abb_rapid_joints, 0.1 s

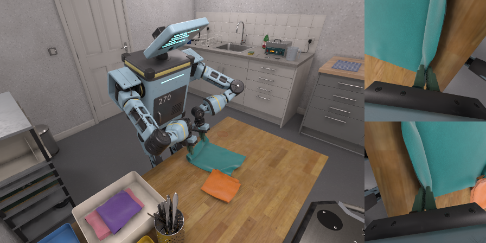R joints 78 12 -115 118 40 -81 18, 258 -10 794, 23 4 -97, 96 17 23, 5. L joints 79 33 -123 133 32 -82 35, 231 145 794, 21 4 -98, -96 -16 -21, 7. Torso joints 494. Base. Camera 917 -710 1651, -61 58 -54, 71 70 -4
T_ROB_R: MoveAbsJ [77.6,12.1,-115.4,117.5,39.6,-81.2,18.0], vmax, fine, tool0;
T_ROB_R: g_MoveTo 5.3;
T_ROB_L: MoveAbsJ [79.0,32.7,-123.2,132.8,31.6,-81.6,35.4], vmax, fine, tool0;
T_ROB_L: g_MoveTo 7.3;
Set_torso [494.1];
Set_base [0.0,0.0,0.0];

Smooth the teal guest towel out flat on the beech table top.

T_ROB_R: MoveAbsJ [80.0,12.6,-111.5,113.3,53.5,-77.5,9.9], vmax, fine, tool0;
T_ROB_R: g_MoveTo 5.9;
T_ROB_L: MoveAbsJ [83.1,35.6,-119.9,130.1,46.0,-73.5,26.5], vmax, fine, tool0;
T_ROB_L: g_MoveTo 6.6;
Set_base [-0.1,0.0,0.0];
